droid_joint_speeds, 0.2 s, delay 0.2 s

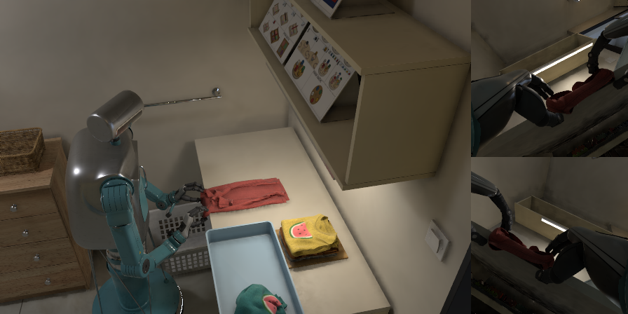R joints 10 14 -63 74 -139 -70 145, 400 -3 -8, 93 37 -9, 8 4 100, 45, tips 15 17 125, 21 77 126, 4 77 126. L joints -5 22 -34 82 21 65 -10, 401 132 -7, 92 -38 -9, -8 3 -100, 46, tips 15 -16 125, 21 -77 126, 4 -77 125. Torso joints 262. Base. Camera 295 -1434 1378, 14 79 -60, 98 -20 -3

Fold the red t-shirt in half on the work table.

[0.00, 0.02, 0.01, 0.05, 0.01, 0.03, -0.02, 0.78, 0.000, 0.022, 0.000, 0.000, -0.025, 0.000, 0.000, -0.027, 0.000, -0.02, 0.02, 0.02, 0.07, 0.01, -0.04, -0.01, 0.78, 0.000, -0.023, 0.000, 0.000, 0.028, 0.000, 0.000, 0.039, 0.000, 0.000, 0.000, 0.000, 0.00]
